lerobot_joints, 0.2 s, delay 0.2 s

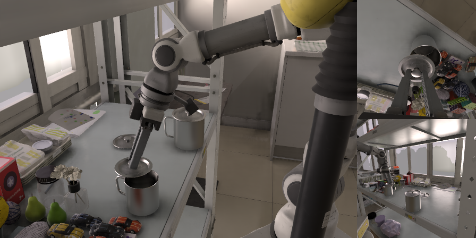R joints -14 -11 35 118 17 53 -29, 235 330 117, 12 33 -94, -94 34 0, 21. Torso joints 149. Camera -330 539 485, 79 -45 -41, -49 -87 0
{"j1.pos": -13.7, "j2.pos": -10.8, "j3.pos": 34.8, "j4.pos": 118.0, "j5.pos": 16.6, "j6.pos": 52.7, "j7.pos": -28.9, "grip.pos": 27, "t1.pos": 149.3}

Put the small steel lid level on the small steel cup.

{"j1.pos": -14.7, "j2.pos": -13.6, "j3.pos": 34.4, "j4.pos": 122.3, "j5.pos": 18.8, "j6.pos": 51.2, "j7.pos": -30.0, "grip.pos": 0, "t1.pos": 149.3}
